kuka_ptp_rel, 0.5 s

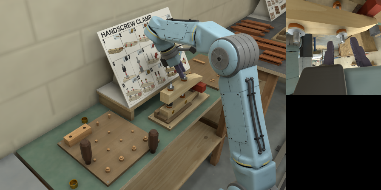R joints 25 22 9 82 -67 122 -86, 457 -212 172, -44 -25 -86, 49 -87 0, 36. Torso joints 300. Base. Camera 16 533 665, 53 -63 -57, -76 -65 0

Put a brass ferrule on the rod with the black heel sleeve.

PTP_REL {A1 -9.04, A2 1.87, A3 2.45, A4 -5.14, A5 2.16, A6 6.02, A7 9.34}
